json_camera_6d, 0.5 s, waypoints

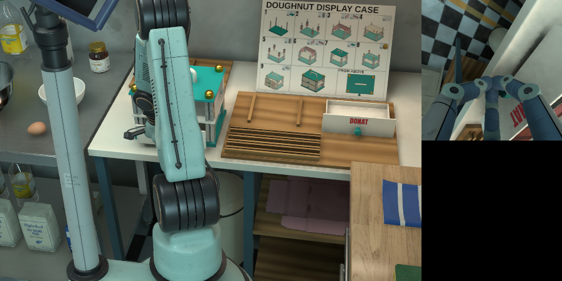R -125 23 1682, 9 56 82, 18 -82 54, 0, tips 0 -7 147, 6 3 147, -5 3 147. Base. Camera 1088, -3 -79 -61
{"arm": {"position": [-0.125, 0.023, 1.682], "rotation": [-0.979, -0.099, 0.179, 0.182, -0.819, 0.544], "gripper": 0.000, "thumb": [0.000, -0.007, 0.147], "index": [0.006, 0.003, 0.147], "middle": [-0.005, 0.003, 0.147]}, "base": [0.000, 0.000, 0.000]}

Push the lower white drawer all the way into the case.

{"arm": {"position": [-0.123, 0.016, 1.692], "rotation": [-0.979, -0.099, 0.179, 0.183, -0.819, 0.543], "gripper": 0.000, "thumb": [0.000, 0.004, 0.142], "index": [-0.007, -0.004, 0.139], "middle": [0.009, -0.004, 0.139]}, "base": [0.000, 0.000, 0.000]}
